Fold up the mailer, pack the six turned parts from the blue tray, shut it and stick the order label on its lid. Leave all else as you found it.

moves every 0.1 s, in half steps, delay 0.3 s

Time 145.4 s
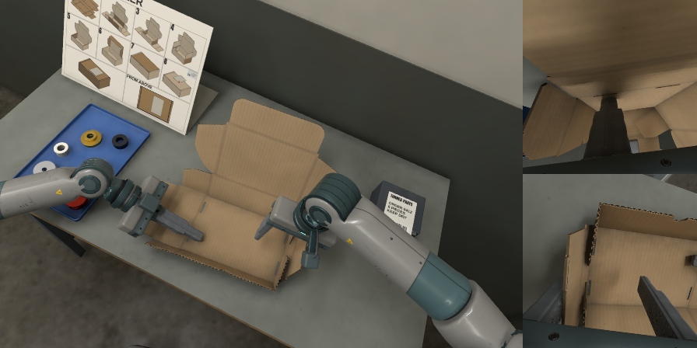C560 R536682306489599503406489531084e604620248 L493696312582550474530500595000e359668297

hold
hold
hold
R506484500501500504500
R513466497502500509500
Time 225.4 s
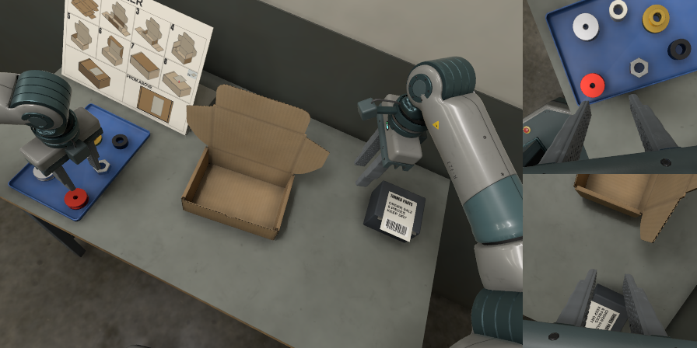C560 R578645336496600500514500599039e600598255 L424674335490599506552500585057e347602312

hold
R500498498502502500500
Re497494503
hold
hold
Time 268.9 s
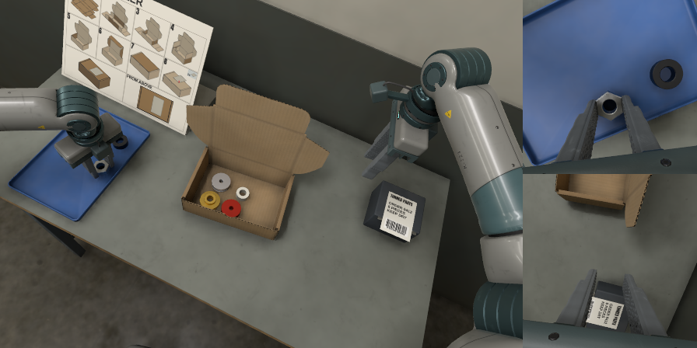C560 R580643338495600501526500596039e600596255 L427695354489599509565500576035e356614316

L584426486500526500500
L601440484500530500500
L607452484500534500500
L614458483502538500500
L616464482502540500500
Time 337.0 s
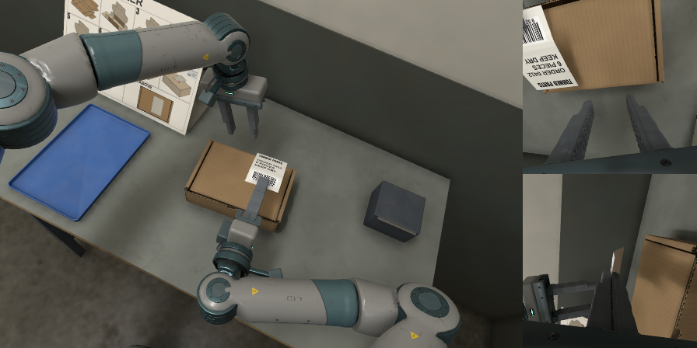C560 R524659335531515594495599486000e586640262 L515665368522598498407521531048e433590316

hold
hold
R496498499
hold
hold
hold
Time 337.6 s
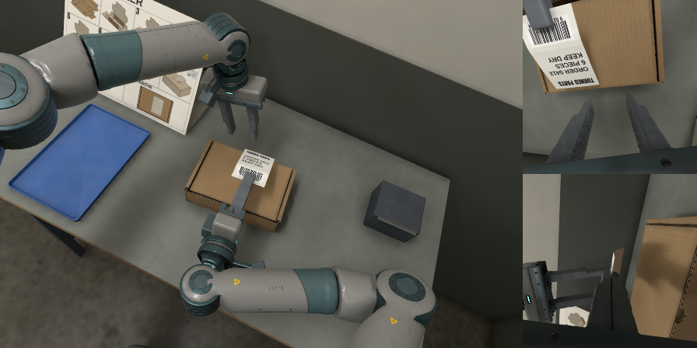C560 R519660337530515594495599486000e582641266 L515665368522598498407521531048e433590316

hold
R496498499
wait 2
R499512498
R500526498500502498500
R500540498
R499546498 L499498496
R499546498500500500500e496520491 L504502491501500502500
R497542495 L510504484502500507503
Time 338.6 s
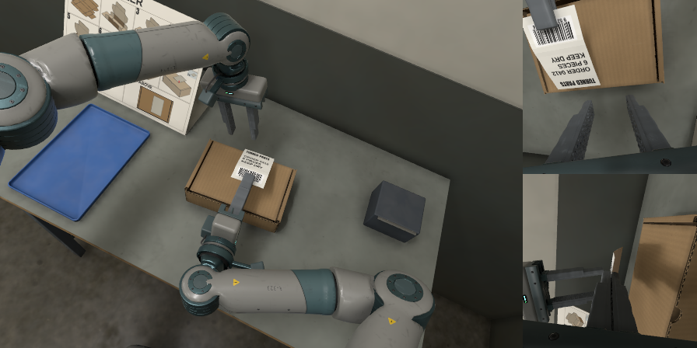C560 R519663337531515594496599486000e581644266 L515665368522598498407521531048e433590316

R498536493 L518510471503500511500
R496532491496500501500 L522514462504498516497
R494530490493500502500 L523518456504498517500
R492528492493500502500 L526520453504498517500
R492524492493500502500 L526522455506500518506
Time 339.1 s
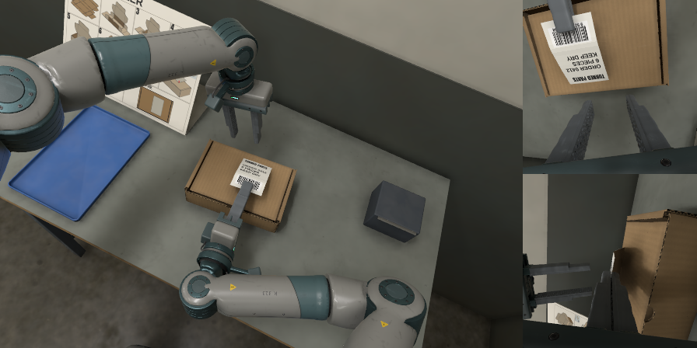C560 R519672336531515594496599486000e581648264 L517666365517599499406516531048e437590315

R494520492493500502500 L528524455506500518500
R495512495 L526520463504500516500
R497508497 L520514470503500513500
L513508481
hold
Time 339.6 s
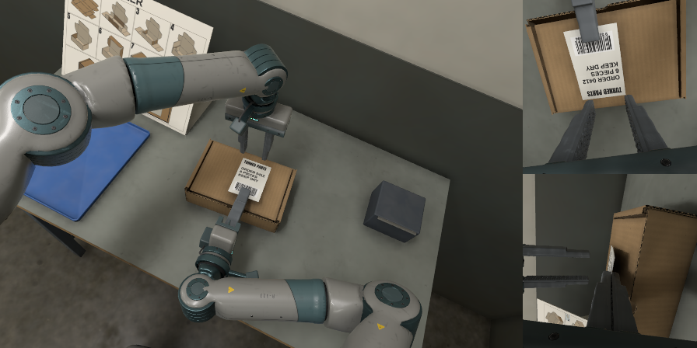C560 R518677335531520593494598481000e580650263 L523671357505600502405504531044e449591309

hold
L497498495502500500500
hold
R499498498 L497496497
hold
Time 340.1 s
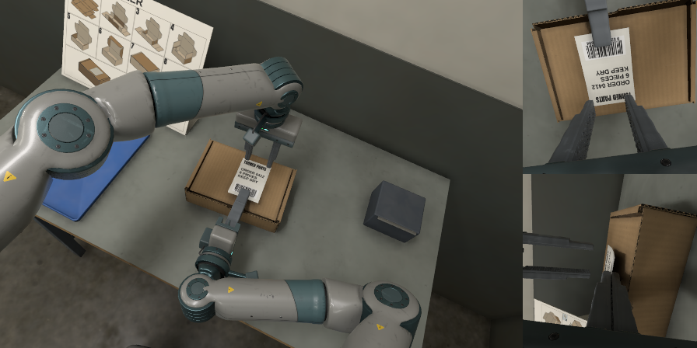C560 R518677335531520593494598481000e580650263 L525672354501600503405500531044e453593307

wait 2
L495506497496500501500
L493516496491500502500
L493528494
L493532494
L495530495
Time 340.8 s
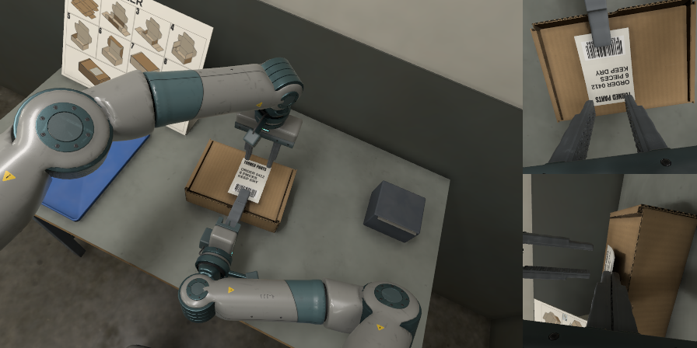C560 R518677335531520593494598481000e580650263 L525673354501600503405500531044e454594306

L495524497
hold
hold
hold
hold
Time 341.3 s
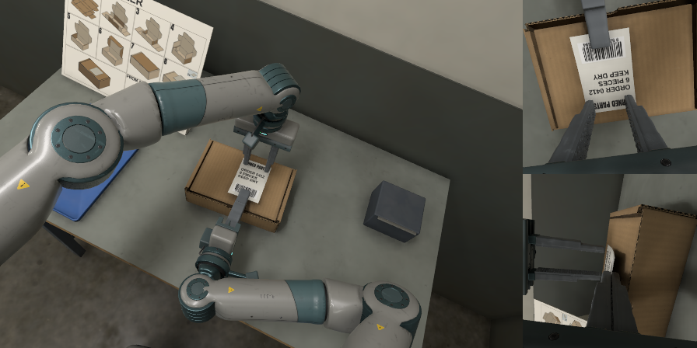C560 R518677335531520593494598481000e580650263 L525678354500600500405500531044e455598306

hold
L497502497
L497504497
L497506497
L497506497
L497508497
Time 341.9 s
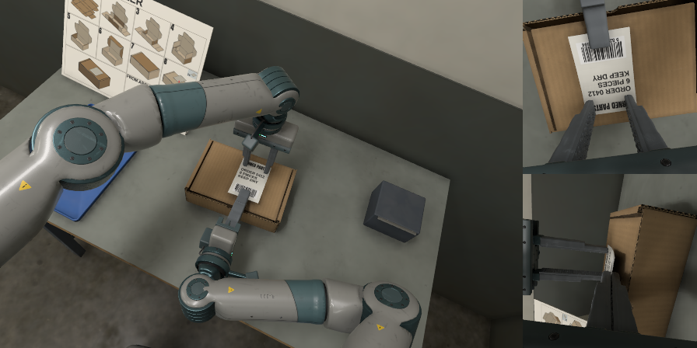C560 R518677335531520593494598481000e580650263 L525680354500600500405500531044e455599306

hold
hold
R498496500500500500514
R500492502500500500509
L497506497
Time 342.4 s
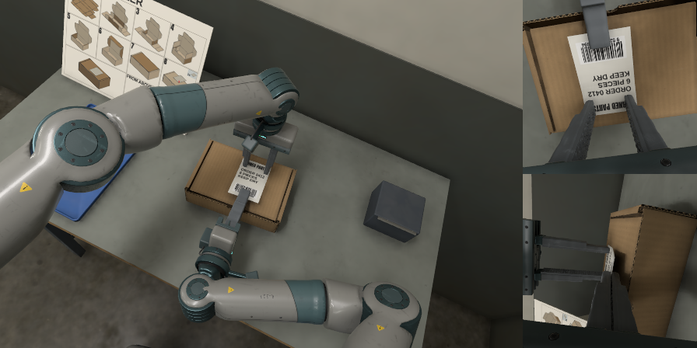C560 R518677335531520593494598481000e580650263 L525680354500600500405500531044e455599306

R498498500
R496494491
R491492479e498496501
R488490466 L497504497
R486488459500500500508e496518491
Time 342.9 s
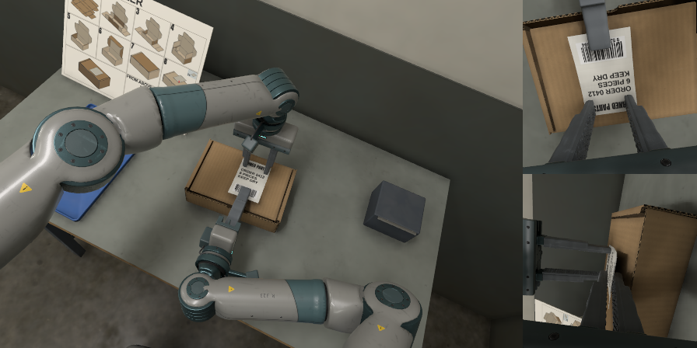C560 R518676335531520593494598481008e580650263 L525680354500600500405500531044e455599306

R501484457e509528471
R521480458500500500508e528528454
R547472462 L497506497
R567472465500498498505
R577472474 L497504497
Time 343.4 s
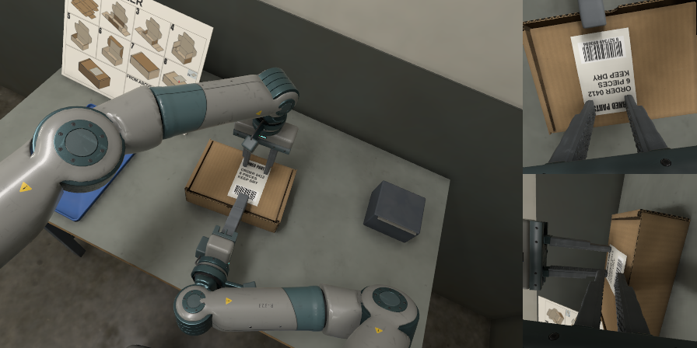C560 R518674328531521593493598480024e581653260 L525680354500600500405500531044e455599306

R579478481500494498505
R582482488500494500500
R580486494500492500505e581438415
R582486494500492500500 L497506497
R582486494500492500505
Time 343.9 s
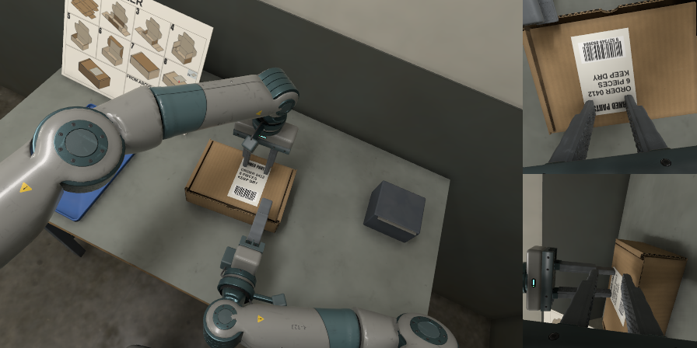C560 R532670323529520594495598480034e595647246 L525680354500600500405500531044e455599306

R581488490500492500500
R579486489500492500505
R579484489500492500500e553436404
R581482490500492500504
R582482488500492500500
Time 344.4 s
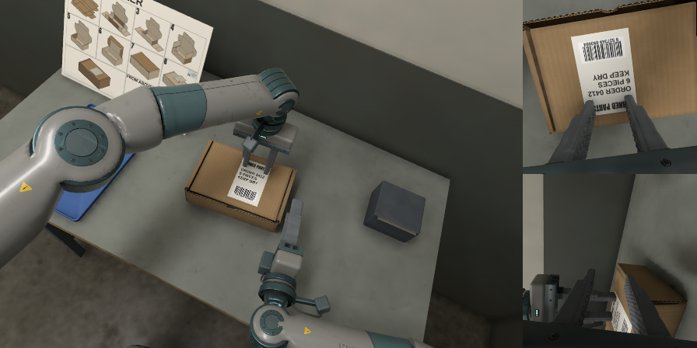C560 R549667322524520595496598480049e609635228 L525680354500600500405500531044e455599306

R584482486500492500505
R583484484 L497504497
R579486481500494500500
R570488485500494500500
R557490488500494500500 L497506497
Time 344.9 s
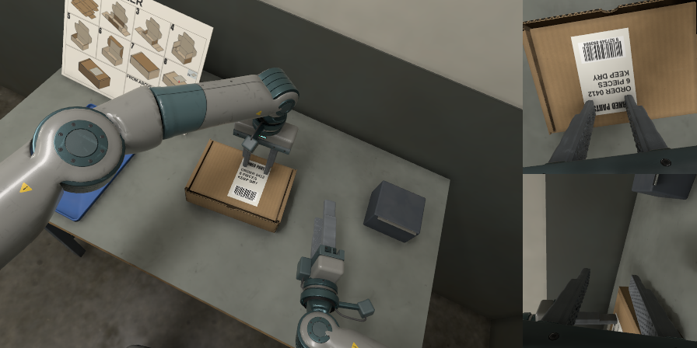C560 R565664320519520596496598480058e618623209 L525680354500600500405500531044e455599306

R535492492
R517494496500498500505
hold
R500496500500500500497
hold
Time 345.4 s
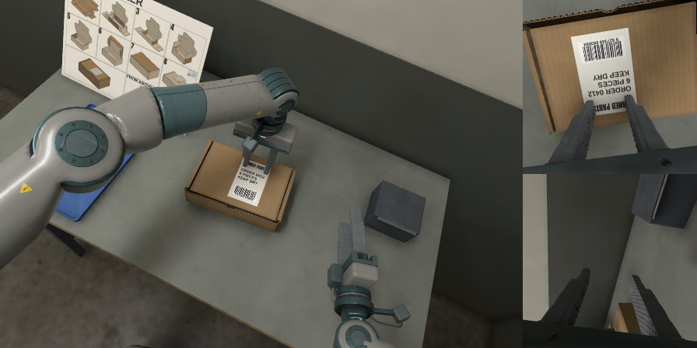C560 R576663318516520597497598480063e620617196 L525680354500600500405500531044e455599306

R498498500
hold
hold
hold
hold
L495504495
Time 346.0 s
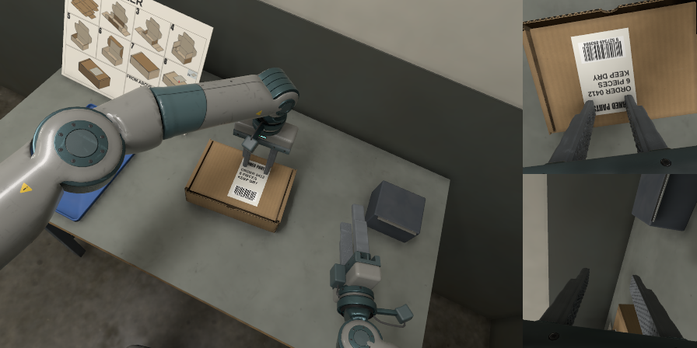C560 R576663318516520597497598480060e620617196 L525680354500600500405500531044e455599306

L496504493
L494506490
L493506486
L492506482
L491504479
L491506477
L491506477
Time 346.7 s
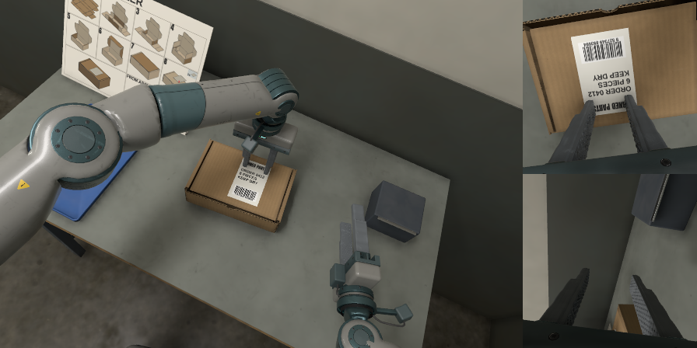C560 R576663318516521597497598480060e620617196 L525680354500600501405500531044e453598307

L491506477
L491506479
L492506482
L493506486
hold
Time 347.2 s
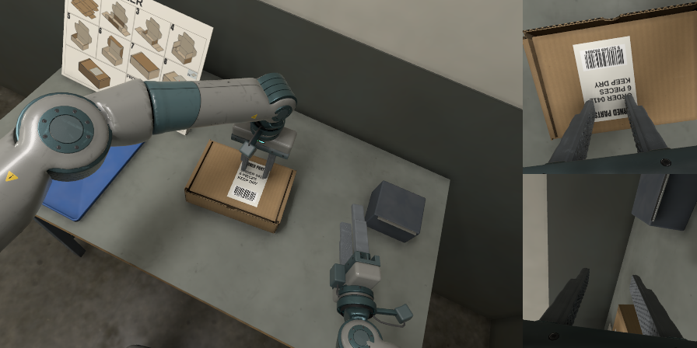C560 R576663318516520597497598480060e620617196 L524680351500600501405500531044e450595309

hold
hold
R485498511500500500497
R469500525500500500490e496512548
R448504542498500500494
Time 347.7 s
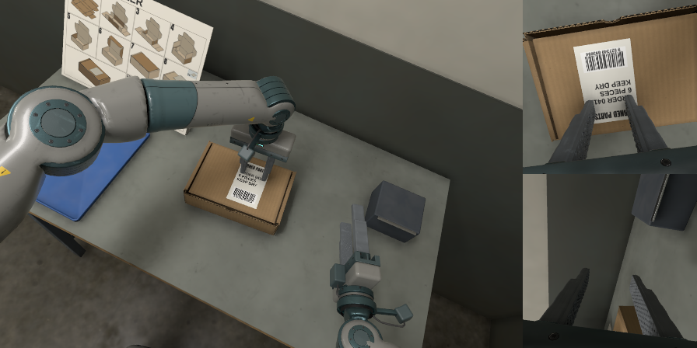C560 R576663318516521597497598480060e620617196 L523680349500600501405500531044e449594309

R435508552498500500495
R424512555
R418512554498500500492
R413512548
R411512543498500500496e463538604 L495504495
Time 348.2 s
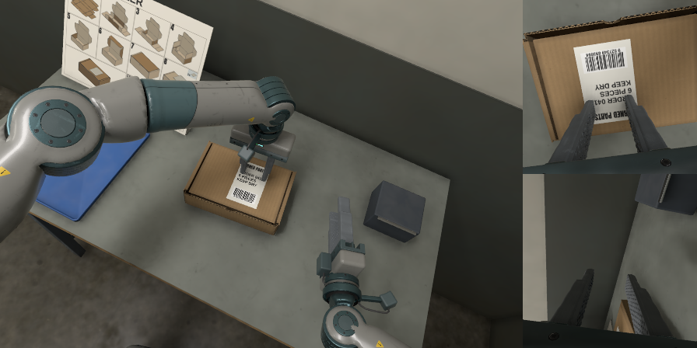C560 R567664325516521596497598479045e618622209 L523680349500600501405500531044e449594309

R404512537
R397512534500500500496
R397514532e445544604
R406516530
R429524521
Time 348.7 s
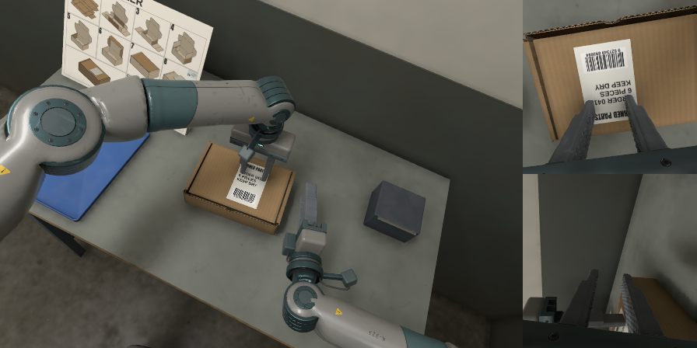C560 R549667334516522596497598478031e610630230 L523680349500600501405500531044e449594309

R452532510
R472526503 L497506495
hold
L497504495
hold
